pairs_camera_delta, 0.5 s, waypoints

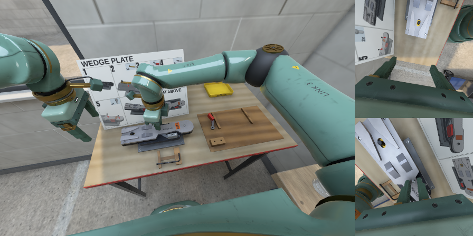R -76 28 484, 0 62 79, 11 -78 61, 18. L -282 23 383, 0 62 79, 17 78 -61, 88. Base. Head -10 52. Camera 482, 0 -62 -79

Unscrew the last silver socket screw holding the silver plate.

R: position x=+0 y=+0 z=+0 rotation rx=-0.1 ry=-35.1 rz=-44.9 grip=-18 | L: position x=+0 y=+0 z=+0 | base forward=+0 left=+0 turn_left=+0.0 | head pan=+0.1 tilt=-0.1
